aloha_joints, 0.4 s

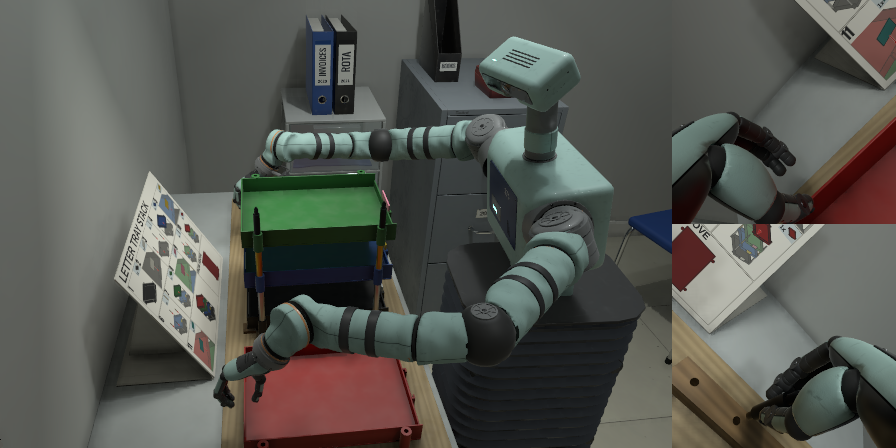R joints 67 47 -37 66 74 -77 43, 696 -281 95, 1 0 -100, 100 7 1, 6, tips 13 28 105, 18 47 105, 4 47 105. L joints 76 68 -69 74 86 -58 50, 663 369 92, 0 0 -100, -100 -6 0, 29, tips 12 -18 104, 18 -60 105, 4 -60 105. Torso joints 216. Base. Camera 564 1072 888, -7 -85 -53, -100 6 3
[1.319, 1.185, -1.201, 1.287, 1.507, -1.007, 0.869, 0.35, 0.012, -0.018, 0.104, 0.018, -0.060, 0.105, 0.004, -0.060, 0.105, 1.161, 0.817, -0.644, 1.155, 1.289, -1.340, 0.745, 0.08, 0.013, 0.028, 0.105, 0.018, 0.047, 0.105, 0.004, 0.047, 0.105, 0.216, 0.000, 0.000, 0.000]

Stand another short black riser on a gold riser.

[1.319, 1.185, -1.201, 1.288, 1.507, -1.006, 0.869, 0.35, 0.012, -0.018, 0.104, 0.018, -0.060, 0.105, 0.004, -0.059, 0.105, 1.265, 0.855, -0.622, 1.222, 1.398, -1.531, 0.851, 0.00, 0.014, 0.036, 0.103, 0.017, 0.041, 0.103, 0.004, 0.046, 0.104, 0.216, 0.000, 0.000, 0.000]
